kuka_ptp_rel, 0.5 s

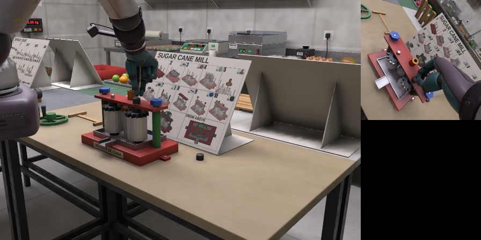R joints 68 57 85 126 -73 33 13, 442 65 184, -2 -3 -100, 72 70 -4, 0, tips 15 43 121, 23 54 124, 6 53 124, -10 42 57, -22 41 52. Torso joints 784. Base. Camera 3 -839 391, 52 81 -28, 84 -54 1

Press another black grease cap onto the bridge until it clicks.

PTP_REL {A1 2.62, A2 4.74, A3 -2.74, A4 -10.39, A5 1.24, A6 2.35, A7 -5.98}
GRIP(36.2)
SET_thumb({thumb_x -0.6, thumb_y -25.5, thumb_z 4.8})
SET_index({index_x 1.0, index_y 21.3, index_z 3.3})
SET_middle({middle_x 0.2, middle_y 21.7, middle_z 3.2})
SET_ring({ring_x 0.1, ring_y -1.2, ring_z 5.9})
SET_little({little_x 0.8, little_y -2.3, little_z 6.0})
